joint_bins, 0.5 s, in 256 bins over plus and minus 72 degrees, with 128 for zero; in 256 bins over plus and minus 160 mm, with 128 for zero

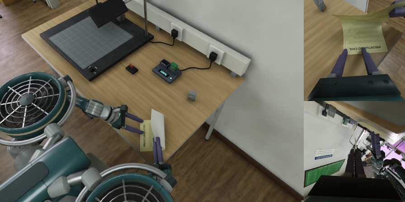R joints 10 55 -17 129 88 -15 -50, 388 -87 85, 64 76 7, -69 61 -39, 2. L joints 81 43 -73 120 -116 65 36, 408 32 15, 52 -48 -71, -68 -73 0, 45. Torso joints 251. Camera 147 -334 864, 38 42 -83, 71 -70 -3

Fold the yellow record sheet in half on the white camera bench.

130 131 124 137 99 121 124 1 128 128 128 128 128 128 128 143 128
